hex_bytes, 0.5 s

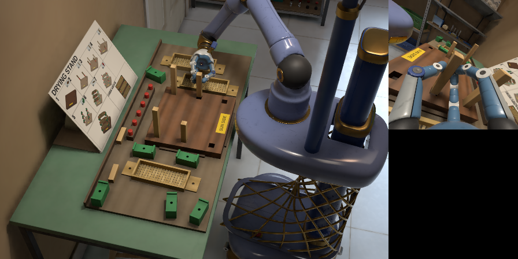R 13 1292 1445, -18 3 -98, -98 0 18, 14, tips 0 -23 147, 8 7 143, -8 7 143. Base. Camera 1420, 0 74 68, 100 0 0

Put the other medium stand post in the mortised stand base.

7747FA8118008447DFFFF800800800800800800800800800800800800
